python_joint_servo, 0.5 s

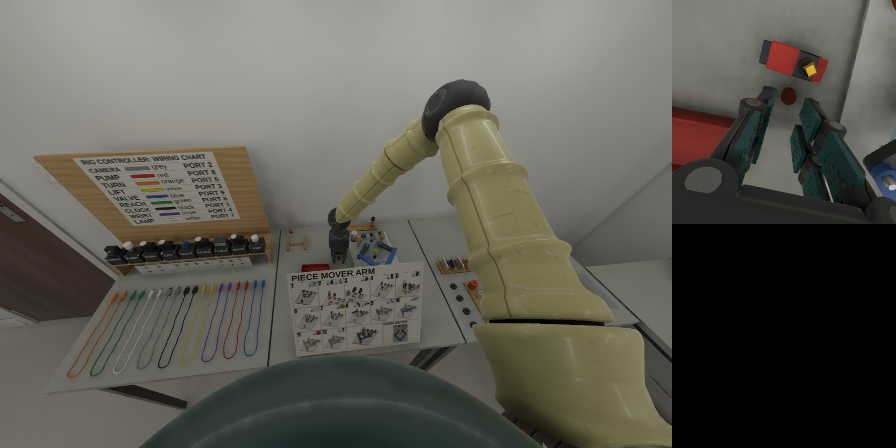R joints 110 8 25 97 -62 -30 68, 721 -73 41, 0 0 -100, -14 -99 0, 27. Torso joints 767. Base. Head -5 45. Camera 132 -8 837, 70 -6 -71, -9 -100 0
arm.servo_j([1.920, 0.137, 0.437, 1.695, -1.085, -0.521, 1.193])
arm.gripper.move(0.027)
torso.move(0.767)
base.move(0.000, 0.000, 0.000)
head.move(-0.089, 0.785)

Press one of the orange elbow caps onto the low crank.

arm.servo_j([1.911, 0.130, 0.429, 1.688, -1.089, -0.512, 1.197])
